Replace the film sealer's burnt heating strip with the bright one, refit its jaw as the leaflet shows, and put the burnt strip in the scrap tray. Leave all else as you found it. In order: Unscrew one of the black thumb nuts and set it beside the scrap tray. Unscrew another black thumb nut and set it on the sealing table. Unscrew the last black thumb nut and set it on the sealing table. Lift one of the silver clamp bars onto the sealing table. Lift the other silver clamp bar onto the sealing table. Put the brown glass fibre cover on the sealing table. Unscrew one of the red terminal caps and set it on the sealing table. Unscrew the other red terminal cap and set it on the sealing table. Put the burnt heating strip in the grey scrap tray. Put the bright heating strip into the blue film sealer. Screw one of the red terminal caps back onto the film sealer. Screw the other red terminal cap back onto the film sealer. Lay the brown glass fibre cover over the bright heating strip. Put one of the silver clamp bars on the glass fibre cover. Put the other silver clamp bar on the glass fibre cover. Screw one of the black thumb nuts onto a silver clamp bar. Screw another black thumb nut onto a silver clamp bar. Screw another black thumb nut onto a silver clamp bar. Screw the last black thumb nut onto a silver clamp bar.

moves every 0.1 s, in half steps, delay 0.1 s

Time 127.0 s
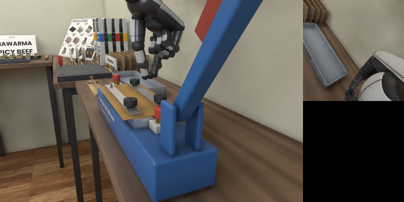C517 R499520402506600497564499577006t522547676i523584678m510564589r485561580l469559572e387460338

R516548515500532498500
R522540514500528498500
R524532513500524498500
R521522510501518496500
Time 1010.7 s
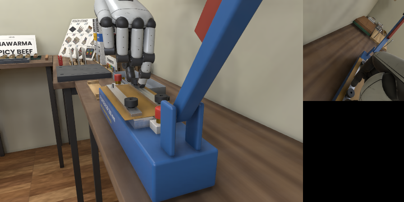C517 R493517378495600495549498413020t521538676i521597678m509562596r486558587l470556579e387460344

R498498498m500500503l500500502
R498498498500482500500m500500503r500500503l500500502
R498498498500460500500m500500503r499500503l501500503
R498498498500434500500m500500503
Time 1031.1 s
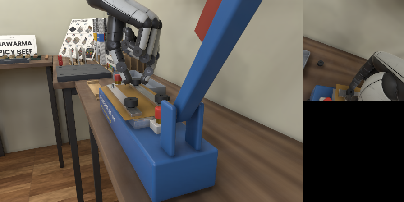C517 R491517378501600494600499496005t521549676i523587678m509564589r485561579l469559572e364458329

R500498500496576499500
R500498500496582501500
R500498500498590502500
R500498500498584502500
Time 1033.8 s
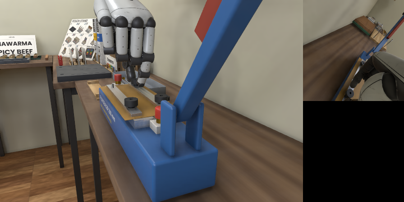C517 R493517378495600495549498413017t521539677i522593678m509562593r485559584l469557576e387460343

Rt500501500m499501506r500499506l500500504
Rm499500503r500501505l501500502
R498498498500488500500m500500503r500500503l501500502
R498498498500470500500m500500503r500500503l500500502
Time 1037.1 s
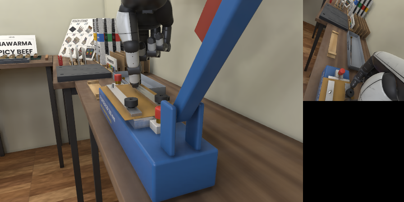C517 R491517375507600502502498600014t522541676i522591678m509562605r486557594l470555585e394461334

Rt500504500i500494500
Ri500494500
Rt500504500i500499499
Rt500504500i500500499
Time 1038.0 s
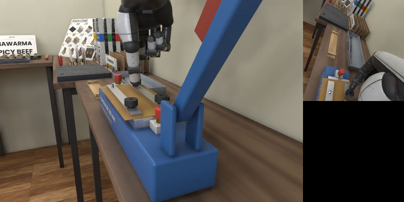C517 R491517375507600502502498600005t522547676i523586679m509562602r486557591l470556582e394461334

R498498500498522500500m500500495r500500496l501501496
R498498500498532500500m500500496r500501496l500501497
R498500498500538498500m500500496r500501496l500500497
R498500498500540498500t503514496m500500496r500501496l500501497
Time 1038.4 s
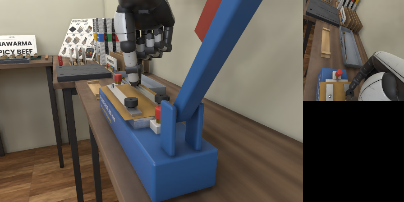C517 R490517375507600500521499598005t520547676i523585678m509562596r486558586l470557577e389459334

R498498498500542498500m500500496r500501496l500501497
R498498498500542498500m500500496r499501497l500501497
R498498498500542498500
R498498498498542498500t505514496m500502498r499502498l500501499
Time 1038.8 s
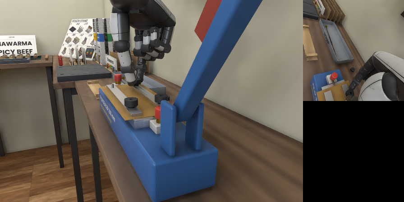C517 R490517376506600498550498587004t520548676i523585678m509562591r486559581l470558573e379458333

R498498498498540498500
R498498498500540498500
R496498497500542498500
R496498497498542498500
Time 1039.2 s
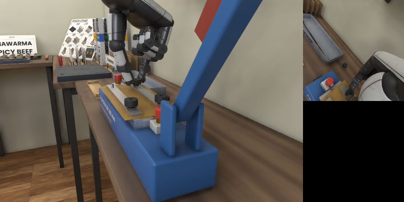C517 R490517377505600496573499568005t520548676i523585678m509564590r485560580l469559572e371458332

R498498498498542498500
R498500498498542498500
R496500499498540498500
R496500499500540498500t506514496m500500499r500501499
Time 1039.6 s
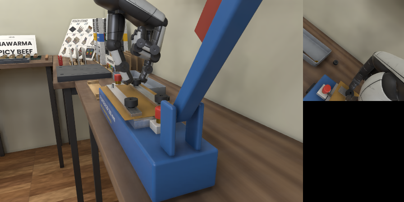C517 R490517377504600494591498542005t520548676i523585678m509564590r485560580l469559572e365458331

R498500498500542500500
R498500498498542500500
R498500498498542500500
R498500498498542500500
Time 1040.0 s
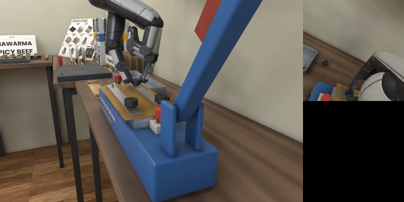C517 R491517378503600494599498513005t521548676i523585678m509564589r486561580l469559572e364458330

R498500500498542500500
R498500500498540500500
R498500500500540502500
R498500500500542502500
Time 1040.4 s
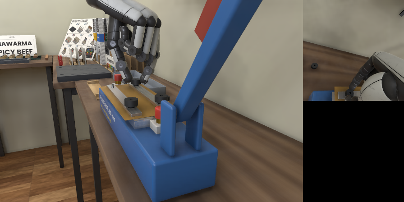C517 R491517378501600493599498486005t521548676i523584678m509564589r486561580l469559572e366458330

R498500500498542502500
R498500500498542500500
R498500502498542500500
R498500502500540502500t506514496i501485495
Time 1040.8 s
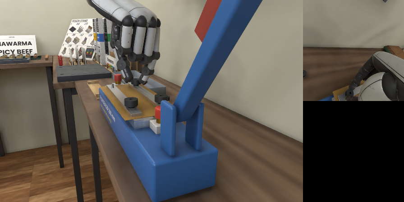C517 R492517378499600493590498456005t521548676i523584678m509564589r486561580l469559572e371458332

R500500502500540502500
R498502500500542502500
R498502500500542502500
R498502500500542502500t507514496
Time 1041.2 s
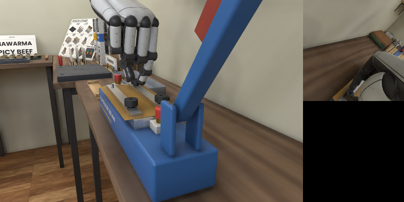C517 R493517378497600494570498429005t521548676i522584678m509564589r486561580l469559572e378458337

R498502500497538504500
R498502500497530504500
R498502500500518502500
hold
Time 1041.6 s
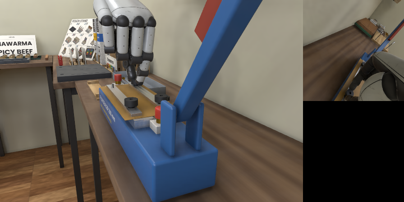C517 R493517378495600494550498414005t521548676i522584678m509564589r486561580l469559572e386459343

R498502500500502502500
R498498498500500500500
hold
Rt508515496
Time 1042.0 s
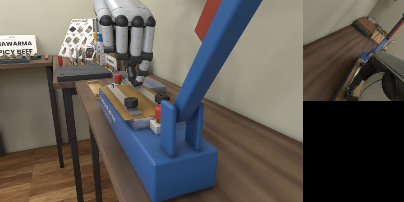C517 R493516378495600495549498413005t521548676i522584678m509564589r486561580l469559572e387460343

R500500500
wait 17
Rt504508498i501493498
Rt501500500i500499500
Rt500499500i500501500
Rt501499500i500501500
Rt501498500i500502500
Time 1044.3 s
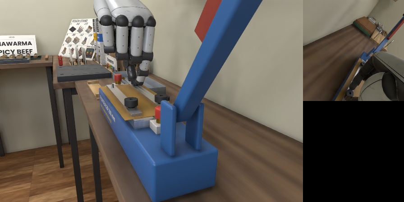C517 R493516378495600495549498413007t521546676i522585678m509564589r486561580l469559572e387460343

Rt501497500i500502500
Rt501492500i499509499m500499506r500500504l501498504
Rt500494500i499507499r500499506l500498504
Rt500497500i499505500m500498511r500495507l501497508
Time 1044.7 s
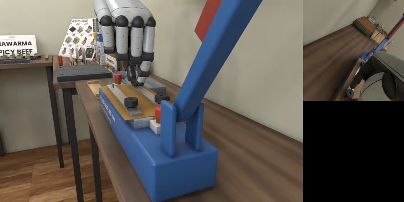C517 R493517378495600495549498413016t522540676i522592678m509563592r486560582l469558575e387460343

Rm499500506r500498507l500499505
R498500500m499501506r500501505l500500504
R498502502500500502500m500500503r500501505l501500502
R500502502502488502500m500500503r500500503l501500502
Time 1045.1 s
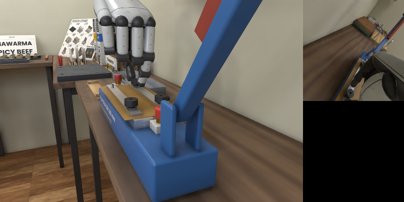C517 R493517378495600495549498413018t522539676i521595678m509562601r486559590l469556581e387460343

R500500500502468502500m500500503l501500502
R499498496500446500500m500500503r500499501l500500502
R499498496500422498500m500500503r500499501l500499502
R499496496502418498500
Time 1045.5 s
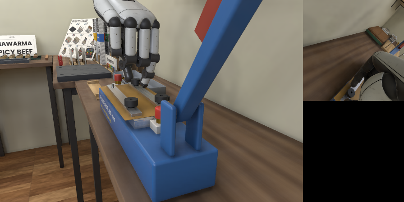C517 R493518379495600493573499432018t522539676i521595678m509562604r486557593l470556584e382459340

R496496497503432496500
R498496498503452496500
hold
hold
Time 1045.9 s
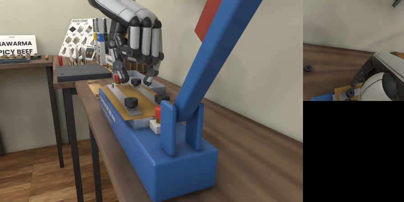C517 R492517378498600492595499470018t522539676i521595678m509562605r486557594l470555585e370458332

R498498500500500498500
hold
Rt500504500i500495500
R500500498
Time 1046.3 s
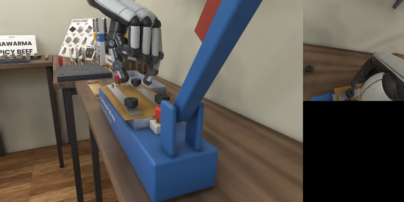C517 R491517379499600492596498471018t522539676i521595678m509562605r486557594l470555585e369458331

Ri500494500
Rt500503501i501494500
Ri501494500
Rt500504500i501494500
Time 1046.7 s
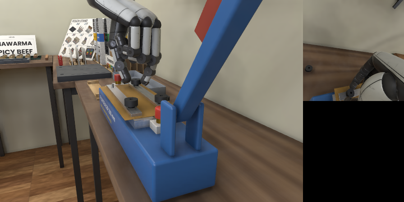C517 R492517378499600492596498470009t522544677i522587679m509562606r486557594l470555585e369458331

Rt500506500i500499500
Rt499503499
Rt500506498i501491497m500500499r500500499l501500499
Rt501511496i502484495m500499495r500500496l501501496
Rt502516495i503480494
Rm500500495r500500496l501501496
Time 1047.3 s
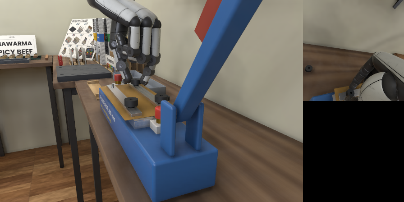C517 R492517378499600492596498470005t521547677i522585678m509562604r486557592l470555583e369458331

R498498500500504500500i503482494m500500495r500500496l501501496
R498498500500512500500t502516495r500500496
R498498500500516500500m500500496r500501496l500501497
R498498500500518500500m500500496r500501496l500501497
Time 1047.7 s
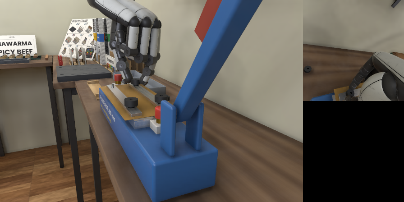C517 R492517378499600492594498467005t521547676i523584679m509562597r486557587l471557578e370458332

R498498500500518500500
R496498499500520500500m500500496r500501496l500501497
R496498499500520500500
R496498499500518502500t505516496m500501497r499502498l500501498
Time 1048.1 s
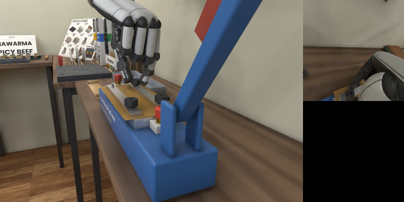C517 R492517379499600492589498454005t520547676i523584679m509562593r486558582l470558574e372458333

R496498497500518502500
R496498497500520502500m500502498r499502499
R496498499500518500500
R496498499500512500500
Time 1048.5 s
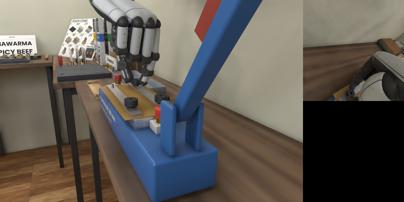C517 R492517379497600493582498443006t519547676i523585679m509563590r486560580l469559573e376458335

R496498497500508502500
R496498497500508502500t507516495r500501499
R496498499500508500500
R496498499500506500500
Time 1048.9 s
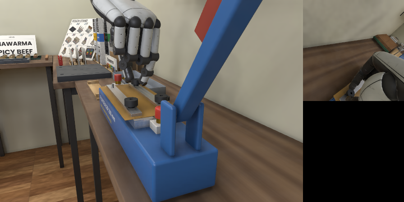C517 R493517379497600493578498437006t519547676i524584679m509564589r486561580l469559572e378458337

R494498497500506502500
R494498497500508502500
R494498497500508500500
R494498497500508500500
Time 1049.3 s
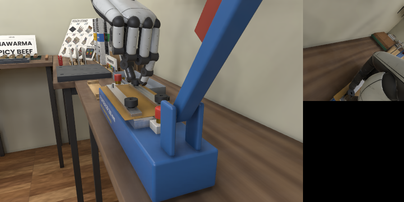C517 R493517379496600493575498434005t522548676i524585679m509564589r486561579l469559572e379458337

R494498499500506502500
R494498499500506502500
R494500497500510500500
R494500497500516500500
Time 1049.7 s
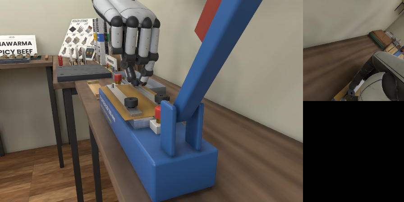C517 R493517379496600493572498430005t522549676i524585679m509564589r486561579l469559572e380458338

R494500497500516502500t505514496
R496500499500512502500
R496500499500508502500
R494500497500508502500
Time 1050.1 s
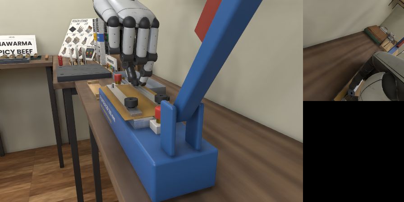C517 R493517379496600494565498424005t521548676i524585679m509564589r486561579l469559572e382459340

R494500497500508500500
R494500497500506500500
R494500499500508502500
R494500499500514502500
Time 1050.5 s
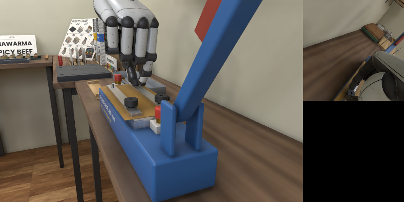C517 R493517379496600494561498421005t521548676i524585679m509564589r486561579l469559572e383459341

R498498498500498500500
hold
hold
hold
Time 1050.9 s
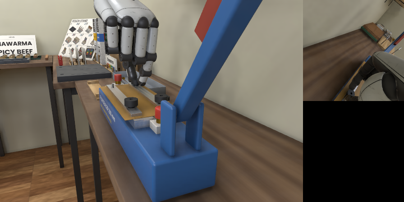C517 R493517379495600494561498421005t522548676i523585679m509564589r486561579l469559572e384459341

Rt506515496
hold
R498498500500506500500
R498498500500510500500
R498498500500512500500
R498498500500512500500
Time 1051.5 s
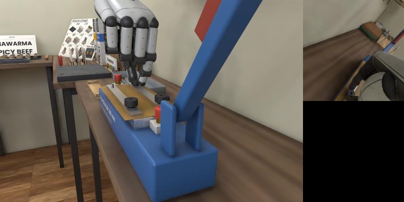C517 R493517379495600494558498419005t522548676i523585679m509564589r486561579l469559572e385459342

R498498500500512500500
R498498500500512500500
R498498500500512500500
R498500500500510500500t508515496
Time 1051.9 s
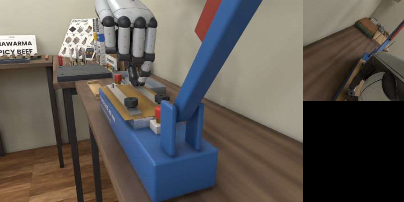C517 R494517379495600495551498414005t521548676i523584679m509564589r486561579l469559572e387460343

R498500500500506500500
hold
R498500500500502500500
hold
hold
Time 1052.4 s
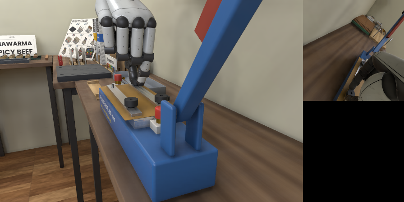C517 R494517379495600495547498412005t521548676i523584679m509564589r486561579l469559572e388460344

Rt506510497i501488496
Rt502503499i500496499
Rt500499500i500501500
Rt500499500i500501500
Rt501498500i500501500
Rt501497500i500502500
Rt500494500i499507499m500500503r500499502l500499502
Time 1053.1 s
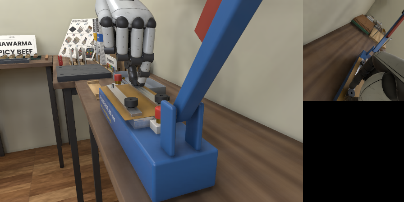C517 R494517379495600495546498411008t521546676i523587679m509564589r486561579l469559572e388460344

Rt500493500i498510499m500497506r500498506l500498505
Ri498507499m500498511r500498504l500498504
Ri499502500m499500507r500498508l501498507
Ri500499500m499500504r500499507l501500505
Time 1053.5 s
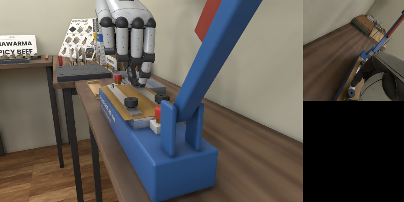C517 R494517379495600495546498411019t521539676i522596678m510561596r486559584l469557576e388460344

Rm500500503r500499506l500500504
Rm500500503r500500503l500500502
Rm500500503r500500503l500500502
Rm500500503r500500502l501500502
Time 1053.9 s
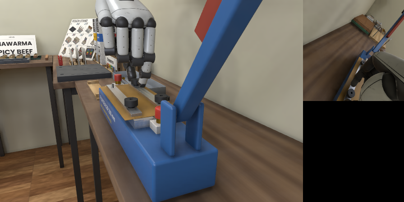C517 R494517379495600495546498411020t521538676i522596678m509562602r486557592l469556582e388460344

R498496498m500500503l501499501
R500494498500498500500l501499501
R500492498500496500500
R500488498500494500500
R498484498500492500500
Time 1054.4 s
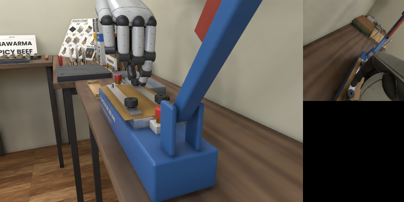C517 R494516379495600495547498412019t521538676i522596678m509561605r486557594l470556584e388460344

R498480500500490500500
R498480502500488500500
R501482506500484500500
R504486511500478500500
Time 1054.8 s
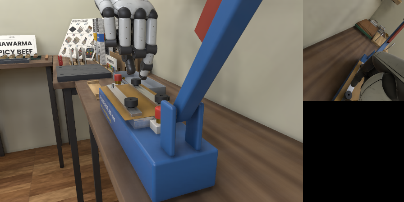C517 R494513379495600494554498416019t521538676i522596678m509561605r486557594l470556584e386459343

R505490515500472500500
R507494516500466500500
R507498516500464498500
R507500518502464498500
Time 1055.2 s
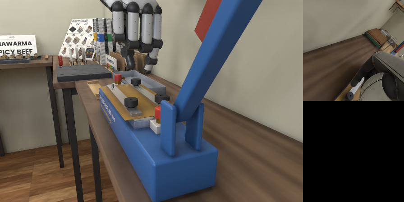C517 R494511382495600493570498428019t521538676i522596678m509561605r486557594l470556584e384459341

R505500517502464498500
R505500517502464498500
R507498518502464498500
R507500518502464498500
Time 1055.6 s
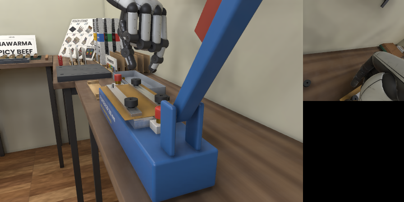C517 R495511386498600492587498450019t521538676i522596678m509561605r486557594l470556584e380458338

R507500518502464498500
R507498520502464498500
R507500520502464498500
R507502516502464498500
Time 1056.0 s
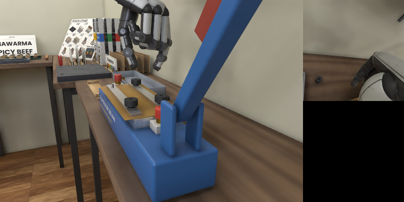C517 R497511391500600492597498476019t521538676i522596678m509561605r486557594l470556584e378458336

R508504514502470498500
R507504516502478498500
R507504516502482498500
R510504514502484498500
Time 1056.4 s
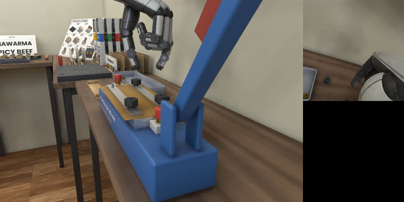C517 R498512395502600492600498498019t521538676i522596678m509561605r486557594l470556584e377458336

R510504514502486498500
R510504514500486500500
R510504514500486500500
R509504516502486500500
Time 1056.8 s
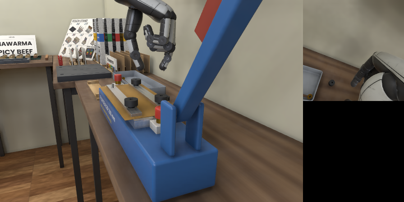C517 R500513398503600492599498510019t521538676i522596678m509561605r486557594l470556584e379458337

R508506514502486498500
R508506514502486498500
R508508514500486500500
R508510512500486500500
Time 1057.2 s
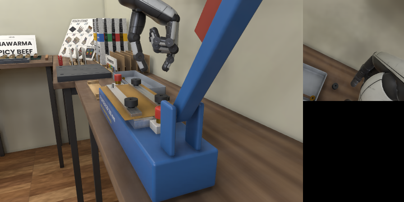C517 R502515401504600493598498521019t521538676i522596678m509561605r486557594l470556584e381458338

R508512512502488498500
R508514510502492498500
R509516508502496500500
R509516508500496500500
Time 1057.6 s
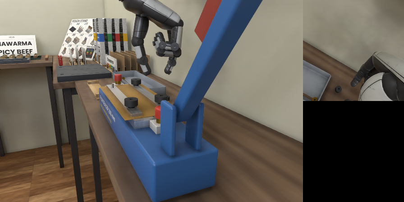C517 R504517404504600493596498530019t521538676i522596678m509561605r486557594l470556584e384459339

R507516507500494500500
R507516507
R505516505502496498500
R503514505502494498500
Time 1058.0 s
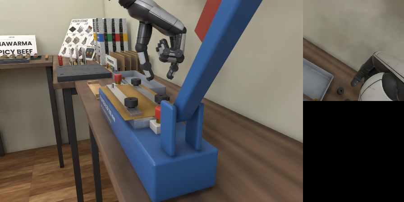C517 R506521406504600493594499533019t521538676i522596678m509561605r486557594l470556584e387459341

R506512503
R508514503500496500500
R508516503500494500500
R505516505
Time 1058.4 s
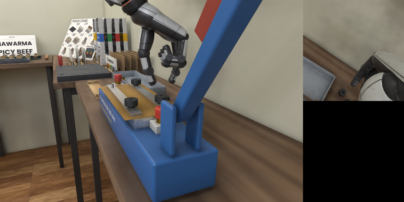C517 R507525407505600494593498536019t521538676i522596678m509561605r486557594l470556584e388460341

R505518505500496500500
R505516507
R507516505
R506514503
